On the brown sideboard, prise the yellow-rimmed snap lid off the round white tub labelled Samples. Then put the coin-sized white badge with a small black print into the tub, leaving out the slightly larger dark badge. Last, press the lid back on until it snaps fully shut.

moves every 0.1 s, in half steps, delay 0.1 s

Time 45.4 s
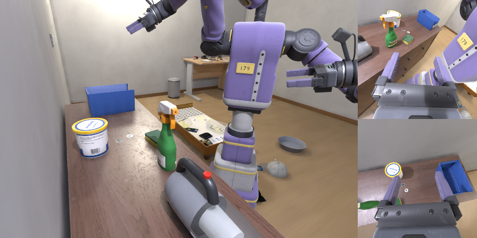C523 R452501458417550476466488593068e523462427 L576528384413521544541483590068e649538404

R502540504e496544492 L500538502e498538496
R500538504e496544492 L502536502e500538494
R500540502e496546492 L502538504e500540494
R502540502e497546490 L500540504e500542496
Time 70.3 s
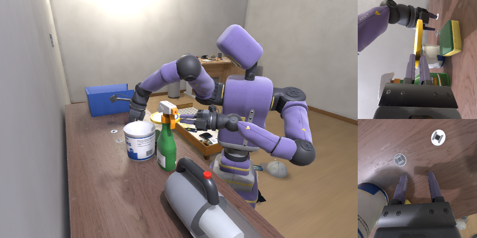C523 R449595435461592495486500599040e510525413 L504572416404505527505600498008e598583380

R452504527500514494500
R440506532500518494500
R444506531500518494500
R469510518
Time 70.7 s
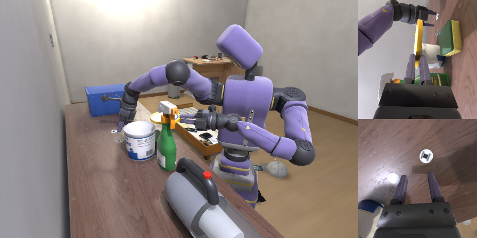C523 R438597441466594499497500600040e501529415 L504572416404505527505600498008e598583380

R492514507
R502514502
R504514502
R502512500e496506500
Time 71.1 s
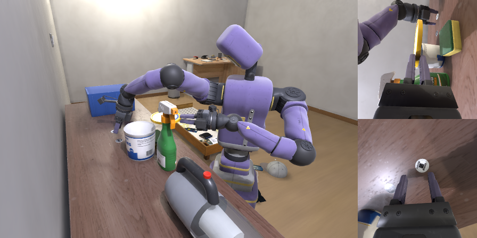C523 R436600442466594500500500600040e497533417 L504572416404505527505600498008e599583380

R502508500e496504502
hold
hold
hold
R498490504
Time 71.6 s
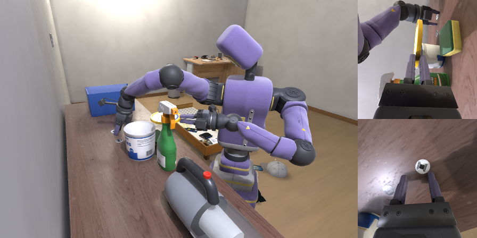C523 R436602442466594500500500600040e496533417 L504572416404505527505600498008e598583380

R491484509
R479488515
R469496520
R479504515
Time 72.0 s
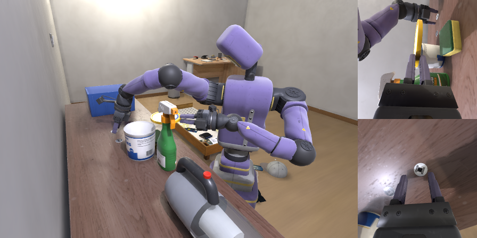C523 R433600443466594500500500600040e494534419 L504572416404505527505600498008e598583380

R494508506
R502506500
R504506500
hold
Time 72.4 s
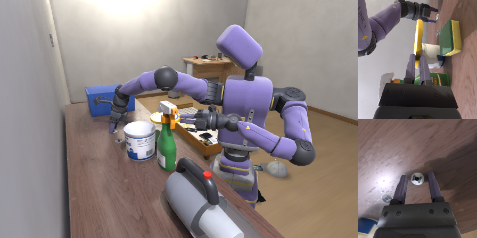C523 R429601445466594500500500600040e492536421 L504572416404505527505600498008e599583380

hold
hold
R502500502500500500486
hold
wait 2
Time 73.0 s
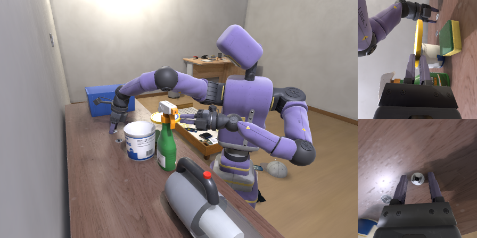C523 R430602445466594500500500600039e491536421 L504572416404505527505600498008e598583380

hold
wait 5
R504496502
R504488502
R506472498500496498500
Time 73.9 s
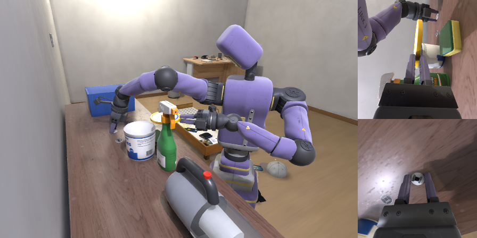C523 R429602445466594500500500600027e491536421 L504572416404505527505600498008e598583380

R510452495500488496500e510478503
R519438483501478488500e512472505
R526428466502472474500e512480503
R533430448506468466500e506490500
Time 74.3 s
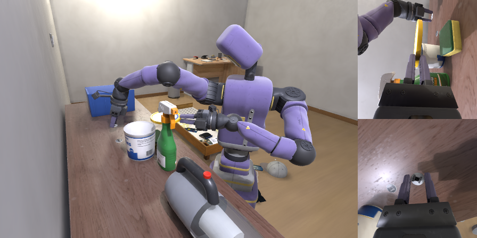C523 R432592443471596497491500600027e494531421 L504572416404505527505600498008e599583380

R538442438510466463500
R542454432510462467500
R546462431510458475500
R550466433507454482500
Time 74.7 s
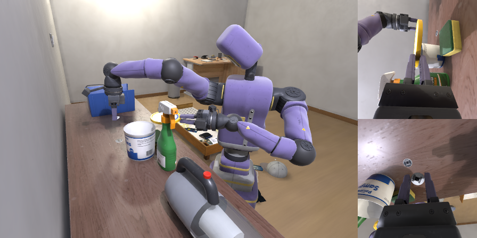C523 R439579430497600500465499594027e496529420 L504572416404505527505600498008e599583380

R552470439503450490500e533488480
R549472447498448498500e541482482
R547474455496448502500e545482483
R544476461492448504500e545482487
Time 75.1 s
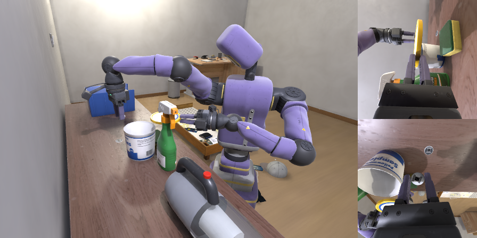C523 R449573416503600504433500575027e504526416 L504572416404505527505600498008e598583380

R544478467490448505500e545478493
R542480471488450507500e542476499
R540482474486452507500
R537484478484452505500
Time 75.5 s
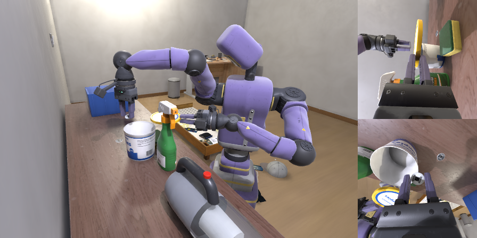C523 R458568408498600497410500543027e515520414 L504572416404505527505600498008e598583380

R535488480484452503500
R533492482484450501500e515480517
R531496486484450499500
R527504492488456499500
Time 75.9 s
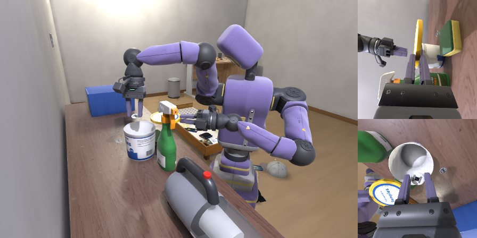C523 R466566403499599484400500506027e522515417 L504572416404505527505600498008e598583380

R518510497492466500500
R510510501496480498500
hold
R502500502500498500500
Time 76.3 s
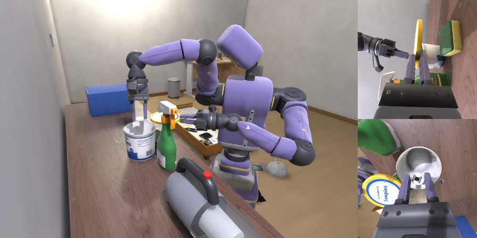C523 R469568402505597478402500480027e523513419 L504572416404505527505600498008e598583380

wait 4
R502498502
hold
hold
R504520498
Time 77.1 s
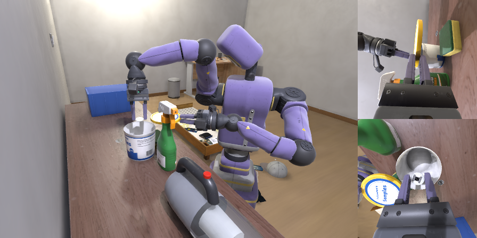C523 R469568402505597478402501479027e522513419 L504572416404505527505600498008e598583380

R504542496e491512487
R504556494e489516485
R504564494e487522481
R504568492e485526479
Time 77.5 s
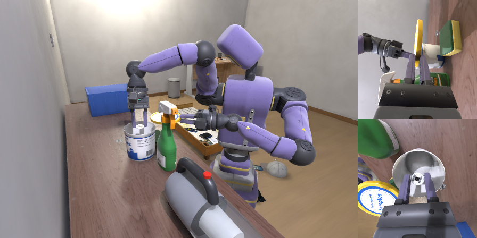C523 R469576401505597478402501479027e521515417 L504572416404505527505600498008e598583380

R504568492e483528479
R506568492e481530479
R506564492e481530481
R504546494
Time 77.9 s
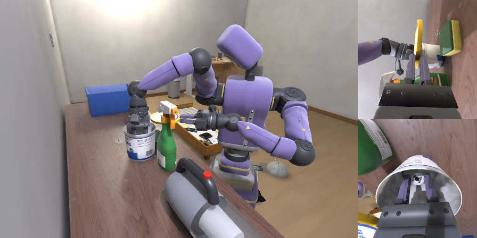C523 R470592398505597478402501479027e518520413 L504572416404505527505600498008e598583380

R504524496500500502508
R502508500
R502502502500500500500
hold
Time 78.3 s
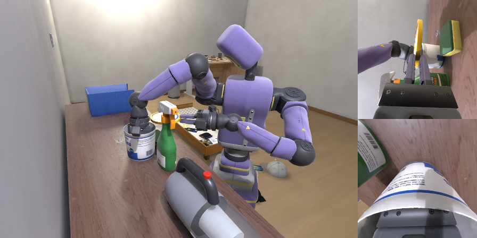C523 R470599397505598478402500479035e516523411 L504572416404505527505600498008e598583380

hold
hold
R502480504
R502460508
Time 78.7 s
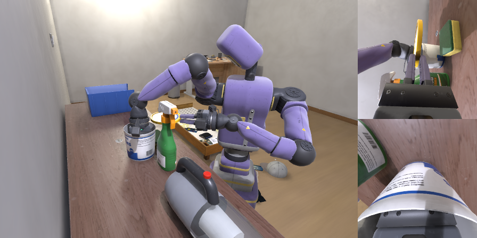C523 R470599397505598478402501479035e516523411 L504572416404505527505600498008e598583380

R501440510
R501424512e515474517
R499418512e513472521
R499418512e511478519
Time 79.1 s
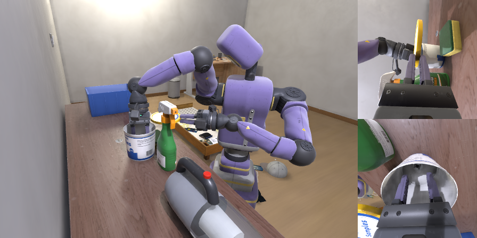C523 R470585399505597478402500479035e519518414 L504572416404505527505600498008e598583380

R499418512e509482517
R499420512498502500465e505484516 L500498502
R502430506492506498500e503488512 L488496495500492500500
R504444498484508497500e500494508 L473496488500480500500
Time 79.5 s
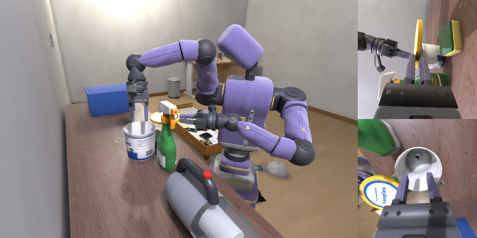C523 R469567402505597477402500481033e522513419 L503572416404505526505600498008e598583380

R502464496484508497500e498498506 L455494481500468500500
R502480498488506497500 L442492472500460502500
R502498500492504500500 L436494468500454502500
R504510500494502500500 L440498470500454500500e434518558
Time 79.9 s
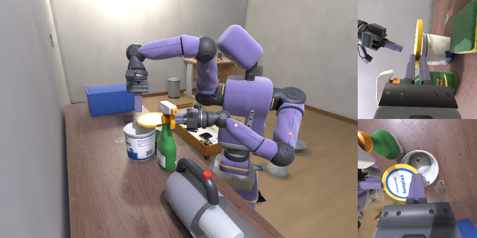C523 R469561401505594467401500486000e523511422 L491571411400505501505600500008e588589388

R504516500 L457502479500466500500
R504516500 L477504487500480502500
R504510500 L492502494500490502500
L500500500
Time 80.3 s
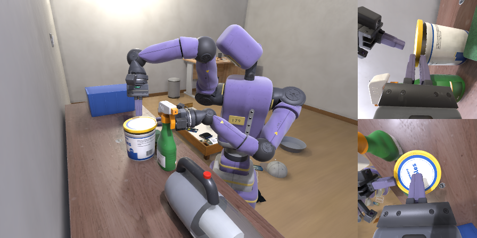C523 R469564401505594465401500487000e523511421 L483572406402505480505600501008e577592398

hold
hold
R502508502 L502502502
R502518502 L500506502
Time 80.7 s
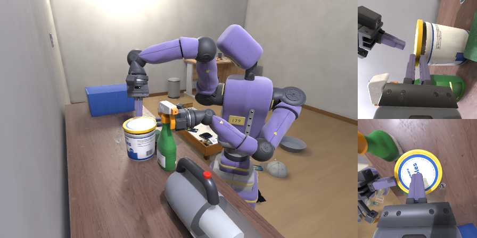C523 R469565401505594465401500486000e523511421 L482572406402505479505600501008e577592398

R502522502 L500508502
R504522502 L502508502
R504520502 L504508500
R502518502 L504506500
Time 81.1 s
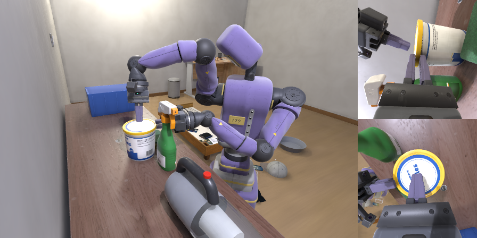C523 R469570401505594465401501486000e522513420 L482575406402505479505600501008e577593399

R502516502 L502502502
R504512500
R504512500 L502500502500500498500
R502512502 L502502502
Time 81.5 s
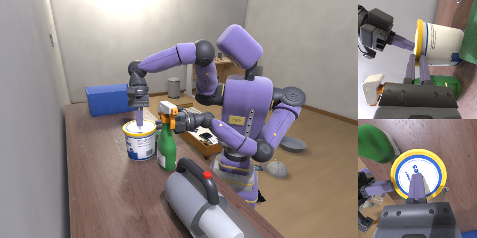C523 R469574401505594465401500486000e521514418 L482575406402505479505600501008e577594400

R502514502 L502500502
R502516502
R502516502
R502514502
R502508502
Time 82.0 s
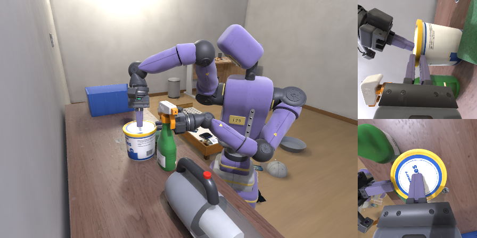C523 R469574401505593464401500486000e521514418 L482576406402505479505600501008e577594400

R502500502e498500502
R502488500e500496504
R504474502
R506468502 L506494502
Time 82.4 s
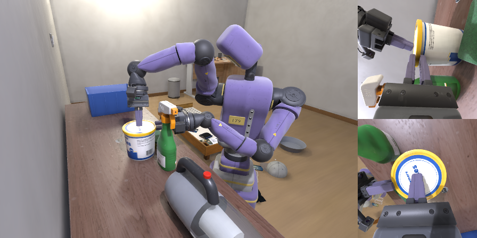C523 R469573401505594465401501486000e521513419 L482576406402505479505600501008e577594400

R504470502 L506492502
R504478502 L502492500
R502486502 L502492500
hold
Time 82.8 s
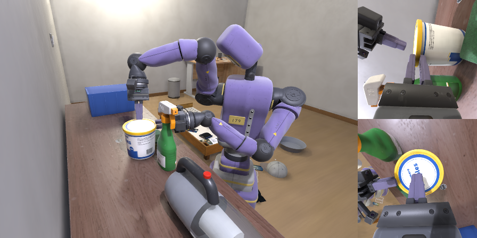C523 R469567401505594465401500486000e522512420 L482574406402505479505600501008e577593399

hold
hold
R502492504500502500540 L502502502
R501486510 L502506502
R501480514 L504506502
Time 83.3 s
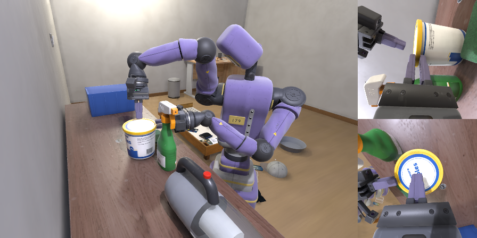C523 R469566401505594465401501487000e522512420 L482574406402505479505600501008e577593399

R501474516e496504496 L504504502500500500517
R501474518e496504496
R501476518e494500502
R501474518e494502500
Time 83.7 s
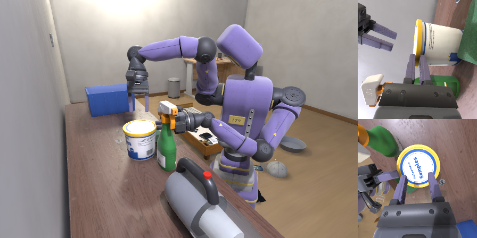C523 R469562404505594465401500487040e523511421 L482576406402506479505600501011e577594400

R501474516e492506496
R501480514e492506498 L502498500
R501486510 L504498500
R502492506 L514498505
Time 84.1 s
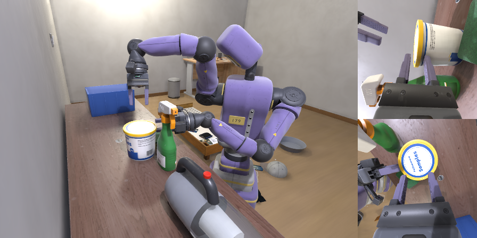C523 R468557408505594465401501487040e522511421 L482576406402505479505600501025e577594400

L528498508
L539498510e525508489
L545500511e529510488
L542500509e527512492
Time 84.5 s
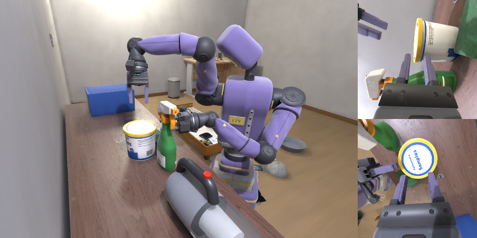C523 R468556408505594465401501487040e522511422 L487575408402505479505600501025e581596398

L532498506e518510493
L518498505e510504497
Le504500498
hold
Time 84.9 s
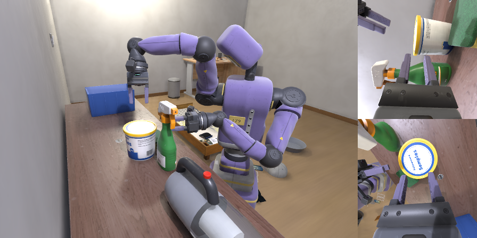C523 R468556408505594465401501487040e522511422 L494576409402505479505600501025e585598397

hold
hold
hold
hold
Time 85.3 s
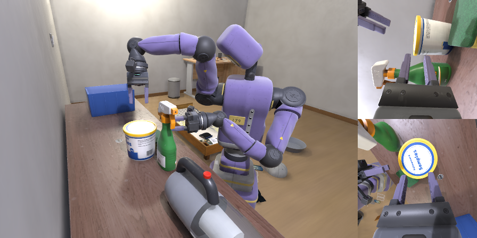C523 R468556408505594465401501487040e522511422 L494576409402505479505600501025e585598397

hold
hold
hold
hold
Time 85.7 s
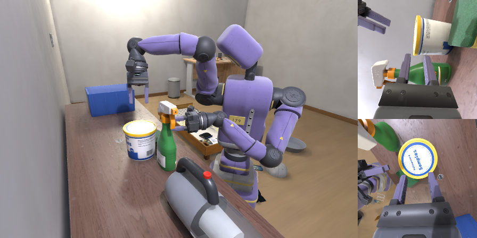C523 R468556408505594465401501487040e522511422 L494576409402505479505600501025e585598397

done
